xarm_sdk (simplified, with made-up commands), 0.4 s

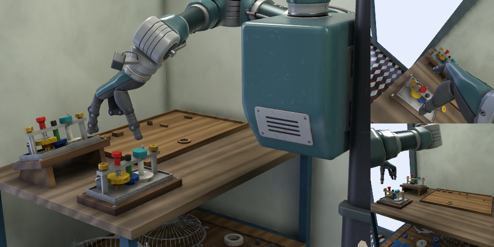R 445 101 155, 0 0 -100, 99 15 0, 96, tips 15 -12 123, 24 106 124, 6 107 125, -10 41 66, -21 39 60. Camera -474 955 518, 62 -73 -27, -77 -64 -3
arm.set_servo_cartesian([445.3, 101.0, 154.6, 179.9, 0.0, 98.7])
arm.set_gripper_position(850)
arm.move_thumb(15.3, -12.4, 123.0)
arm.move_index(23.9, 105.9, 124.2)
arm.move_middle(6.0, 106.5, 125.5)
arm.move_ring(-9.8, 40.5, 66.1)
arm.move_little(-21.2, 39.0, 59.6)

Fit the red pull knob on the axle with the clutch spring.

arm.set_servo_cartesian([434.7, 52.0, 197.9, 180.0, 0.1, 98.8])
arm.move_thumb(15.4, -12.0, 122.6)
arm.move_index(23.7, 105.0, 124.3)
arm.move_middle(6.0, 106.7, 125.4)
arm.move_ring(-9.8, 40.6, 66.2)
arm.move_little(-21.0, 39.0, 59.6)
